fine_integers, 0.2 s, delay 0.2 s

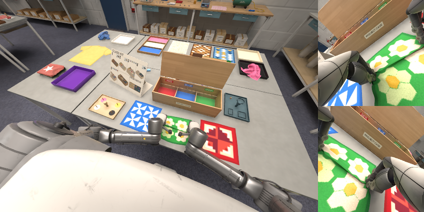R 468 -75 19, 2 0 -100, 100 5 2, 0, tips 17 43 135, 24 54 136, 7 54 135, -12 52 132. L 457 118 18, 2 0 -100, -100 -5 -2, 0, tips 18 -45 135, 24 -54 136, 6 -52 135, -11 -51 132. Base. Head 20 54. Camera 121 25 743, 54 20 -82, 34 -94 0
46812,-7484,1941,21602,22650,200,0,1731,4332,13452,2443,5389,13564,687,5428,13517,-1168,5150,13161,45683,11781,1770,-22618,21615,-170,0,1761,-4549,13510,2379,-5361,13552,589,-5217,13534,-1132,-5097,13157,0,0,0,3508,9508

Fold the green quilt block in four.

46713,-7517,4579,21660,22701,2,0,1973,6717,12422,2130,3980,12964,583,4896,13185,-1169,5227,13151,45746,11772,4562,-22705,21697,52,0,2061,-6749,12611,2120,-3969,13017,563,-4534,13173,-1133,-5090,13157,-19,20,5,3507,9506
